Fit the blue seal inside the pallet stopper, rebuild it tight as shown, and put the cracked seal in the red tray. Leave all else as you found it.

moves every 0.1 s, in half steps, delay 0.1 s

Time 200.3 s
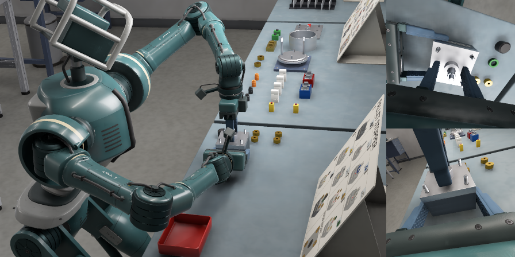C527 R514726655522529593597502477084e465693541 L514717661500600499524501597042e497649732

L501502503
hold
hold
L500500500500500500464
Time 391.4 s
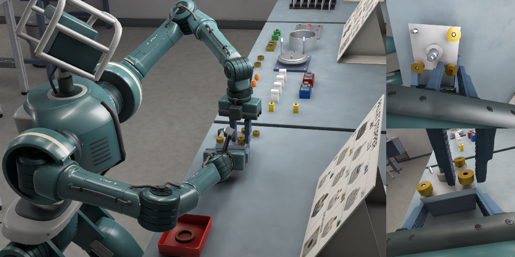C527 R514725655521529593597502477084e469692539 L521716651499600500598501481028e486641715

L500500500500386500500
L500500500500386500500e501504503
L500498500501386498500
L499500502500386500500e501504503
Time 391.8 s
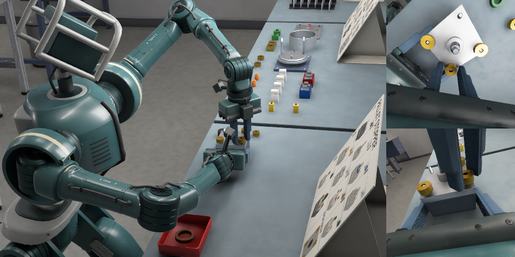C527 R514725655521530593597501477084e469692539 L521716652500600499577501563028e486640714

L498500499500386500500e502502501
L500502500500386500500e502506501
L501500498500386500500
L500500500500386500500e502502501
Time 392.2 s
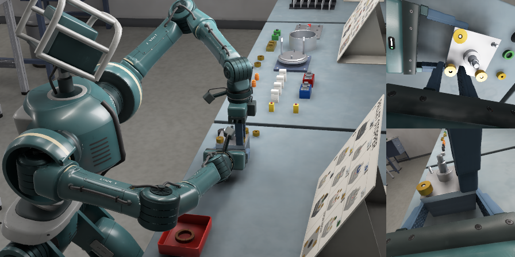C527 R514725655521530593597501477084e469692539 L520716651500600499501501600028e486640714

L500498500500386500500
L500502500500386500500e501504503
L501500498500386500500
L502500501500388500500e500504504
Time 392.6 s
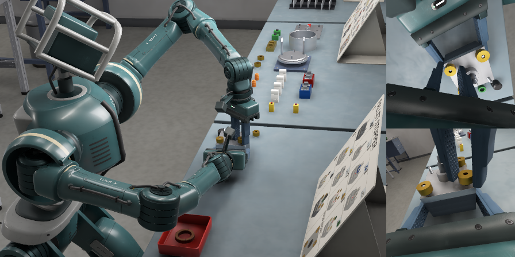C527 R514725655521530593597502477084e469692539 L520716651501600500425500566028e486640714

L500498500500390500500
L499500502500408500500e496492498
L500498500501434498500
L500500500500466500500
